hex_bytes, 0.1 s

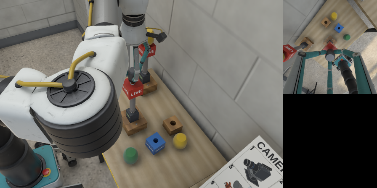R -8 557 541, 0 100 0, -74 0 -67, 28, tips 0 -19 199, 19 11 199, -17 10 199. Camera 864, 3 77 63, 100 -3 0

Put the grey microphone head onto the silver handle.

7FD80281B800800800EC9800800800800800800800800800
